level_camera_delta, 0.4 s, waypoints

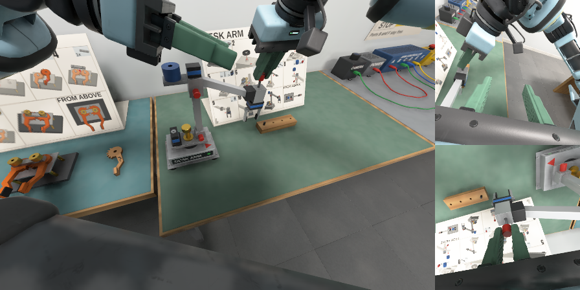R 107 165 347, -12 94 32, -96 -3 -28, 15. L 6 79 225, 92 39 4, 11 -16 -98, 53. Base. Head 11 52. Camera 400, 0 79 62, 100 0 0

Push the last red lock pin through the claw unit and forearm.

R500510500500500500485 L500500500500500500500 E499500
